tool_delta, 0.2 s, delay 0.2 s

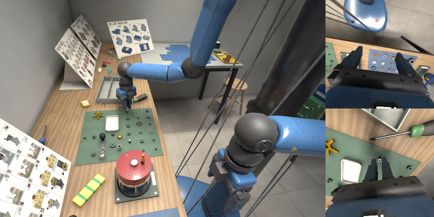R -142 604 772, 0 100 0, 73 0 68, 17. L 202 453 244, 0 100 0, 21 0 -98, 94. Base. Camera 645, 6 61 79, 100 -9 0

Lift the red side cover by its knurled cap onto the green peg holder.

R460476461500500528521 L500500500
